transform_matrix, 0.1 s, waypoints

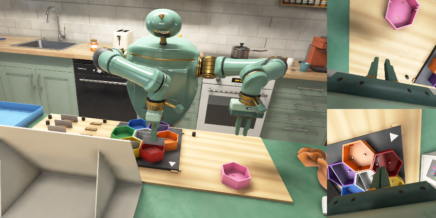R 575 43 86, 0 0 -100, 100 1 0, 2. L 513 358 116, 0 0 -100, 1 -100 0, 18. Base. Camera 1271 144 531, -90 -9 -42, -13 99 6
right matrix: -0.013 1.000 0.001 0.575 1.000 0.013 -0.002 0.043 -0.002 0.001 -1.000 0.086; gripper: 0.002
left matrix: 1.000 0.013 0.002 0.513 0.013 -1.000 0.005 0.358 0.002 -0.005 -1.000 0.116; gripper: 0.018
base: 0.000 0.000 0.000

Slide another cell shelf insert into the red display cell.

right matrix: -0.004 1.000 0.000 0.576 1.000 0.004 0.005 0.043 0.005 0.000 -1.000 0.084; gripper: 0.000
left matrix: 1.000 0.003 -0.003 0.513 0.003 -1.000 0.000 0.358 -0.003 0.000 -1.000 0.117
